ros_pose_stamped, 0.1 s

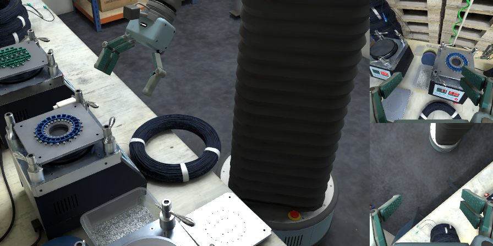R 553 -212 376, 0 0 -100, 0 100 0, 120. L 370 633 340, 36 62 -69, 86 -51 -1, 120. Camera 86 1354 852, 17 -76 -63, -98 -20 -1
right_pose: {position: {x: 0.5531, y: -0.2116, z: 0.3762}, orientation: {x: 0.000, y: -1.000, z: 0.001, w: 0.001}}
right_gripper: {position: 0.1200}
left_pose: {position: {x: 0.3700, y: 0.6332, z: 0.3405}, orientation: {x: -0.799, y: -0.456, z: -0.338, w: 0.198}}
left_gripper: {position: 0.1200}

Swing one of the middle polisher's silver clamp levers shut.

right_pose: {position: {x: 0.5528, y: -0.2114, z: 0.3763}, orientation: {x: 0.000, y: -1.000, z: 0.000, w: 0.000}}
left_pose: {position: {x: 0.4077, y: 0.5921, z: 0.3552}, orientation: {x: -0.826, y: -0.352, z: -0.405, w: 0.171}}
